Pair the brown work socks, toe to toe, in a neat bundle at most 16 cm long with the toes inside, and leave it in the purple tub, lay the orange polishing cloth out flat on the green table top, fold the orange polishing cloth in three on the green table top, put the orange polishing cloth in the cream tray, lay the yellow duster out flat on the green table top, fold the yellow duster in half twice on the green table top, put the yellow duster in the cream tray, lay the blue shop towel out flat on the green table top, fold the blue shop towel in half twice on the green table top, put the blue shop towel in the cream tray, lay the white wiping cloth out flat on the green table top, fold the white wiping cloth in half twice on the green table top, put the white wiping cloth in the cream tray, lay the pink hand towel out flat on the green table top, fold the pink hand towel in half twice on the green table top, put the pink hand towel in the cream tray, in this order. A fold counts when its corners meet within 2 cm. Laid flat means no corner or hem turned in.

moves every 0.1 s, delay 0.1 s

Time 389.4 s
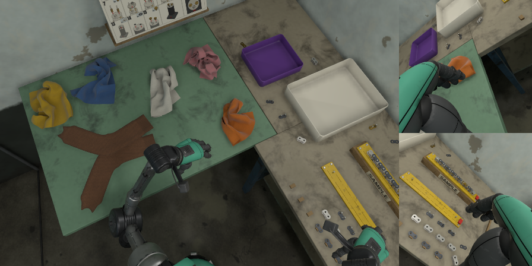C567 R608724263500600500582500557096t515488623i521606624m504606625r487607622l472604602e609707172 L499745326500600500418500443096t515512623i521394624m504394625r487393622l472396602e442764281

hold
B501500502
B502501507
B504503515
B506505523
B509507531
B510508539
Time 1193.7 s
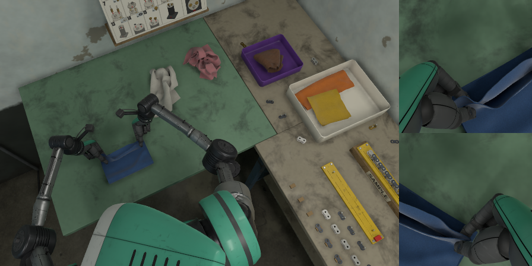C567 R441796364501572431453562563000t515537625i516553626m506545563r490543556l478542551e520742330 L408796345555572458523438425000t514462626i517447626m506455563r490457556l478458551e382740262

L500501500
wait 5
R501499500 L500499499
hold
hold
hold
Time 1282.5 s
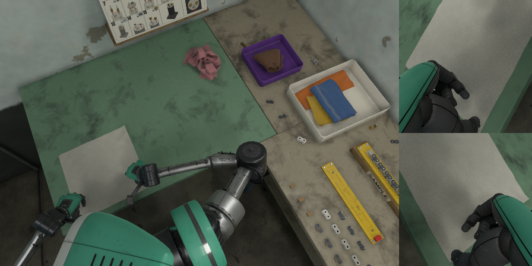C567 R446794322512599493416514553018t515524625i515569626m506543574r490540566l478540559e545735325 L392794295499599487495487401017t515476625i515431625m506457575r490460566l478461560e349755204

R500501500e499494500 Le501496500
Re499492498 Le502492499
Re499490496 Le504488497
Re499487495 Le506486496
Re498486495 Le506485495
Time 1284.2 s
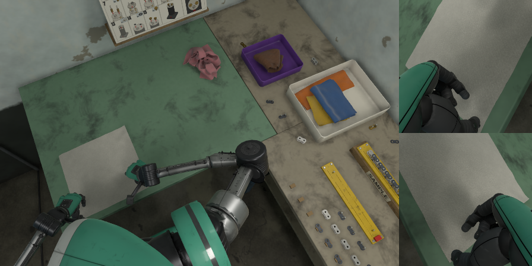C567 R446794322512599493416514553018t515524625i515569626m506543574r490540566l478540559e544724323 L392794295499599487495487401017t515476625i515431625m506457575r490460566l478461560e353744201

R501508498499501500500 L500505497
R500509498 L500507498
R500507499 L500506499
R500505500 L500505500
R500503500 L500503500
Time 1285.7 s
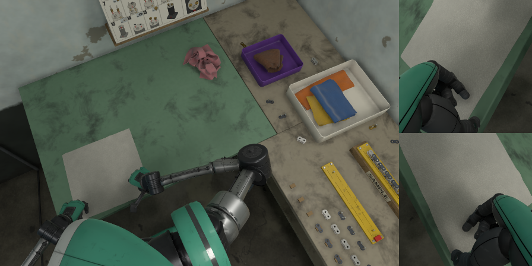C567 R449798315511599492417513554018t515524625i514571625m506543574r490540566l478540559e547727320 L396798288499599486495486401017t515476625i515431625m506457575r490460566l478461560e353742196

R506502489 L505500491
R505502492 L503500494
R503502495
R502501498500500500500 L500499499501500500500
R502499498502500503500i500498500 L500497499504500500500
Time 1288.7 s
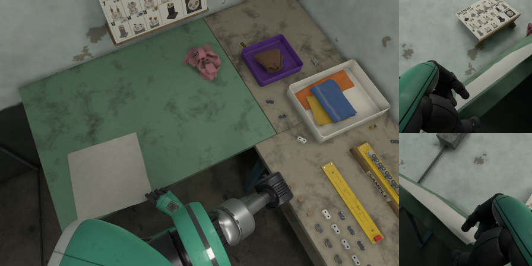C567 R456803308436564542446423535017t515524625i515569626m506543574r490540566l478540559e560735301 L397802279504564577497577436017t515476625i515431625m506457575r490460566l478461560e366737168

R493500507 L499499509
R495500505 L499500506
L499500503
hold
hold
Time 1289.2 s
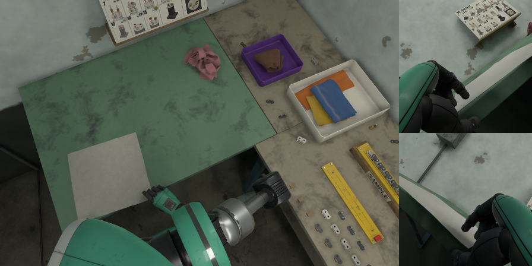C567 R453803310436564542446423535017t515524625i515569626m506543574r490540566l478540559e559736302 L397802282504564576497577436017t515476625i515431625m506457575r490460566l478461560e366738169

R499497501t500501500i499499500 L500494500498500501500
R498495501t500502500i499498500 L500489501496500501500
R497495500t500506499i500495499m500500499r500500499 L501486501495500500500
R498496499t500503500i500497500m500501500 L501487501495500500500e502492492
R499496499t500502499i500497499 L500486504493500500500
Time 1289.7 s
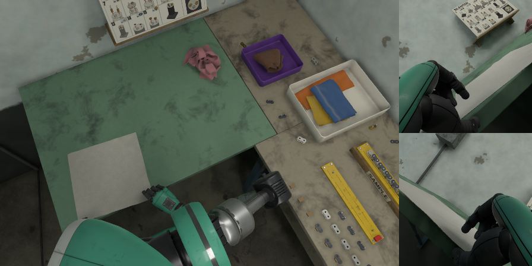C567 R452801310436564542446423535012t515528624i515566625m506543574r490540566l478540559e559736302 L397797282504569572496572431017t515476625i515431625m506457575r490460566l478461560e366735167

R501497500t501506499i501494499m500500499r500500498l501500499 L499485508491500501500
Rt500504500i500496500m500500501r500500501l501500500 L499488511492500501500
R501499499i500498501m500500501r500500501 L498492511493499501500e525513490
Ri500499500m500500501 L498494512494499500500e522515495
R501500498t500506498i501494498m500500498r500500498l500500499 L499493518495501500500e492508512
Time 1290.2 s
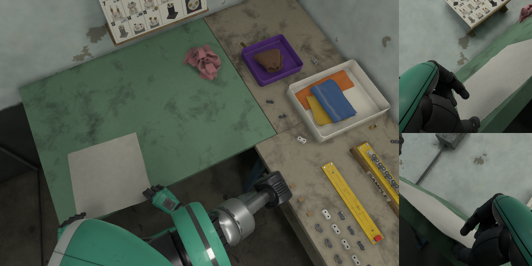C567 R453800310436564542446423535006t515532624i515562625m506544574r490540566l479539559e560735302 L396793287503578562497562422017t515476625i515431625m506457575r490460566l478461560e375738162

R502501499t500508498i501492498m500500497r500500497l500500497 L497497524495501500500
R502501500t500501501i500500501m500500501r500500501l500500501 L494502526494500501500
R501501501t500499502i500501502m500500502r500500502 L493505523493500501500
R501501500t500500501i500499501 L495505515495500500500
Rt500504500i500496500 L498504506497500500500
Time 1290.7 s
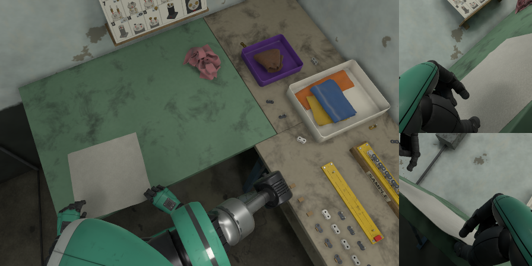C567 R453801310436564542446423535000t515536624i516558626m506544574r490540566l479539560e560735302 L394794298503583555495555417017t515476625i515431625m506457575r490460566l478461560e359738177

R501500499t500505500i500495500 L500505500
Rt500505500i501495500 L500505499
Rt500505500i501495500 L500505499
Rt500507500i501494499 L500503500
Rt500506499i501493498
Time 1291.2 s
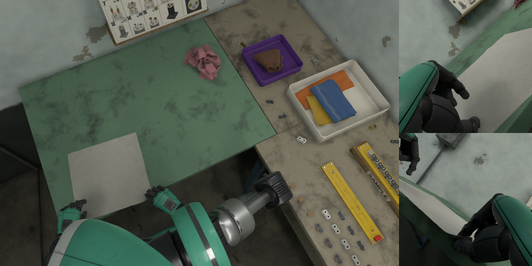C567 R454801310436564542446423535000t515539626i517554626m506544574r490540566l479540560e560735302 L394796297503584554495554416017t515476624i515431625m506457575r490460566l478461560e360739178

Rt500508497i501492497m500500499r500500499l500500499 L500501500
Rt501511496i502489496m500500497r500500497l500500497 L501501499
Rt500511497 L502501497
Rm500500497r500500497l500500497 L503500493t500501500
Rm500500497r500500497 L504500490
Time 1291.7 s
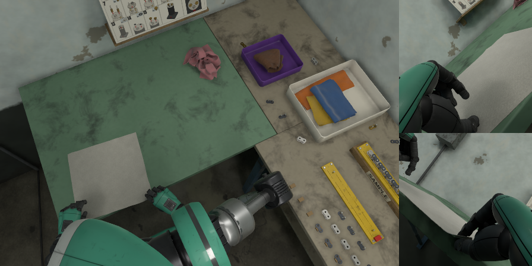C567 R454801310436564542446423535000t515540626i517554626m506544571r490540563l479540557e560735302 L394796296503584554495554416015t515474624i515431625m506457575r490460566l478461560e360739177

Rm500500497l500500498 L506500488t500502500
Rm500500497r500501498l500501498 L506500488
Rt500511497 L505500489
Ri501488496r500501499 L503500492
Rm500500499r500501499l500500499 L502501496
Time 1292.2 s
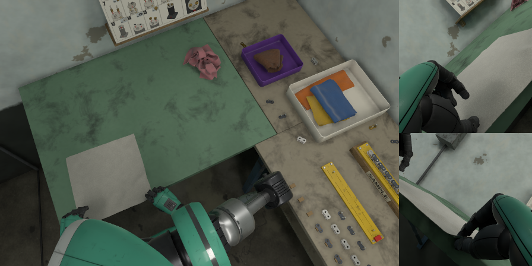C567 R454801309436564542446423535000t515540626i517554626m506544567r490541560l478541554e560735302 L397796290503584554495554416016t515475624i515431625m506457575r490460566l478461560e363737172

Rt500512496
Rt501512496i502487496m500500499r500501499 L500498499501500500500t501502501e500499499
Rm500501499r500501498l500500499 L500495498502500500500
Rt501513496m500501498 L500492496504500500500
Rm500500499 L500491494504500499500t500499500
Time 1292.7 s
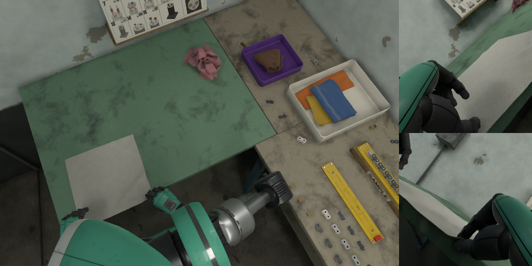C567 R454801310436564542446423535000t515539626i517552626m506545565r490543558l478541553e560735302 L397794289503582557495557418018t515477625i515431625m506457575r490460566l478461560e365737169

L500493490506500499500e523500480
Rm500500501r500499501 L499499485506499500500
Rm500500501l501500501 L500505480506499500500
L501508477507500500500e491483496
Rm500500501r499500501 L501508476509501500500
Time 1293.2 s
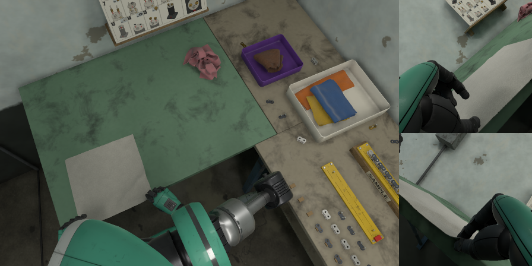C567 R454801309436564542446423535000t515539626i517552626m506544566r490542559l479540553e560735302 L397794281503576565496565424017t515476625i515431625m506457575r490460566l478461560e371734161

L499513481509501499500
Rt500512497i501491497 L498517489509500499500
Rt501513496 L497517496508500499500
Rt501514496i502489496m500500499r500500499l500500499 L498515498507500499500
L499509502504500500500
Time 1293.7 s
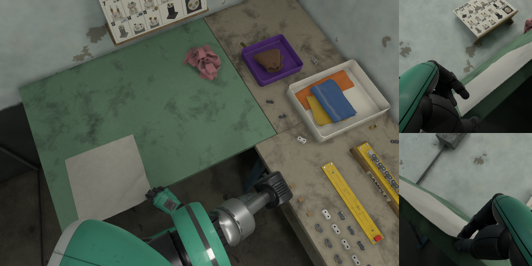C567 R454801309436564542446423535000t515539626i517552626m506544566r490542559l479541553e560735302 L396801276504566575497575434017t515476625i515431625m506457575r490460566l478461560e366734166

L499504506502500500500
L499500512
Rm500500501l500500501 L498500516
Rr500500501 L499500512
hold
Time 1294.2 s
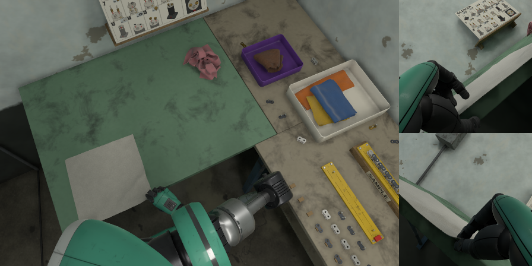C567 R454801310436564542446423535000t515539626i517551625m506544566r490542559l478540553e560735302 L396802281504564577497577436017t515476625i515431625m506457575r490460566l478461560e367738168

L500499501
hold
hold
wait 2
L499502500
L499504500
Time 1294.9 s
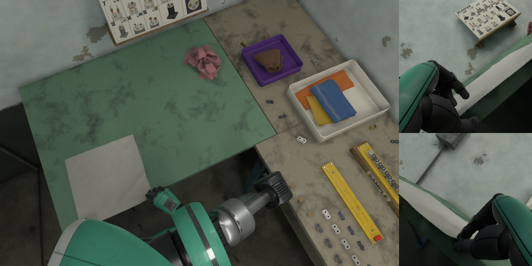C567 R454801310436564542446423535000t515539626i517551625m506544567r490542559l478541554e560735302 L396802282504564576497577436017t515476625i515431625m506457575r490460566l478461560e367738168

L499504501
L499504501
L499503500
L499502500
hold
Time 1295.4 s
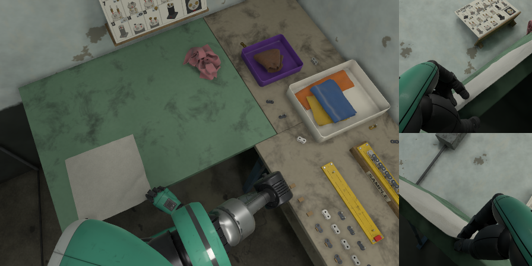C567 R454801310436564542446423535000t515539626i517551625m506544567r490542559l478541554e560735302 L395804282504564576497577436017t515476625i515431625m506457575r490460566l478461560e367739169

L500500500
L501500499
L501500497
L502500496
L502500495i500500501
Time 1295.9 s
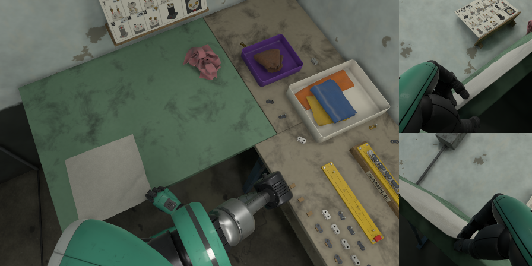C567 R454801310436564542446423535000t515539626i517551625m506544567r490542559l478541554e560735302 L396804281504564577497577436017t515476625i515431625m506457575r490460566l478461560e367739169

L502500495
L501500496i500501500
L500498499
L499497501t500499499i500502499
L498494502t500499500e500499497
